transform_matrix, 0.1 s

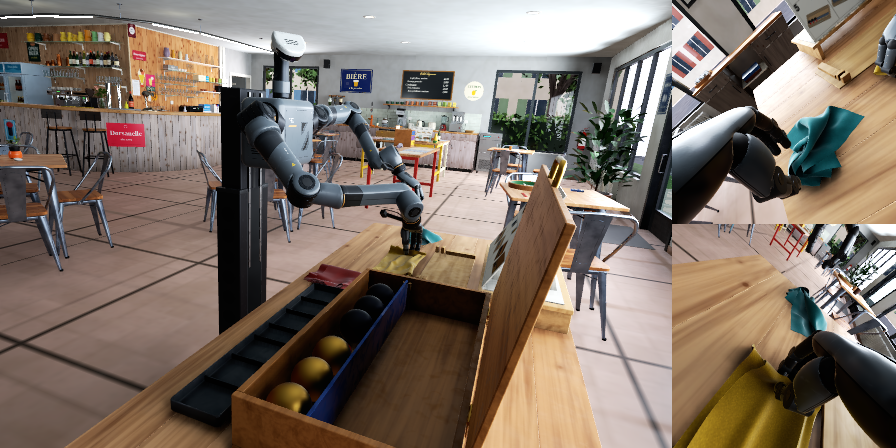R 571 13 16, 0 0 -100, 2 100 0, 3, tips 18 42 120, 25 60 123, 6 63 123, -14 61 121. L 500 310 130, -1 0 -100, -100 2 1, 40, tips 16 -19 124, 26 -75 125, 6 -75 124, -15 -75 121. Base. Camera 848 -1445 495, -34 90 -26, 93 37 6
right matrix: -1.000 0.018 0.003 0.571 0.018 1.000 0.005 0.013 -0.003 0.005 -1.000 0.016; gripper: 0.003; thumb: 0.018 0.042 0.120; index: 0.025 0.060 0.123; middle: 0.006 0.063 0.123; ring: -0.014 0.061 0.121
left matrix: -0.024 -1.000 -0.006 0.500 -1.000 0.025 -0.004 0.310 0.004 0.006 -1.000 0.130; gripper: 0.040; thumb: 0.016 -0.019 0.124; index: 0.026 -0.075 0.125; middle: 0.006 -0.075 0.124; ring: -0.015 -0.075 0.121
base: 0.000 0.000 0.000

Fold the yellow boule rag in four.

right matrix: -1.000 0.019 -0.001 0.571 0.019 1.000 -0.002 0.008 0.001 -0.002 -1.000 0.012; gripper: 0.005; thumb: 0.018 0.039 0.122; index: 0.025 0.058 0.123; middle: 0.006 0.061 0.124; ring: -0.014 0.058 0.121
left matrix: -0.024 -1.000 -0.007 0.501 -1.000 0.025 -0.004 0.309 0.004 0.007 -1.000 0.129; thumb: 0.016 -0.019 0.123; index: 0.026 -0.074 0.125
